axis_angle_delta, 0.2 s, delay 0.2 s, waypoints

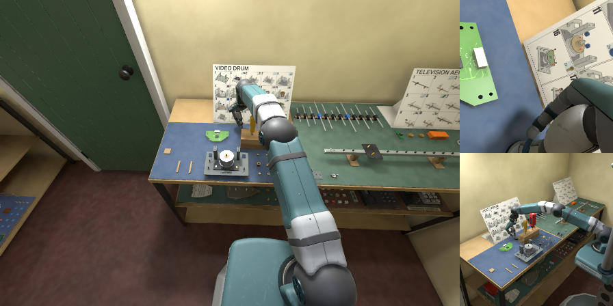R 714 256 48, -25 -29 -92, 75 55 -38, 0, tips 15 36 125, 16 58 126, 6 44 74. Base. Head 10 53. Camera 13 186 729, 59 11 -80, 18 -98 0

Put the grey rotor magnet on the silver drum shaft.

position: -0.6 -3.5 -0.1; rotation: -0.58 0.76 0.30 2.8; gripper: 0.1; thumb: 0.0 0.0 0.0; index: 0.0 0.0 -0.1; middle: 0.0 0.0 0.0
base: 0.0 0.0 0.0
head: -0.2 0.0
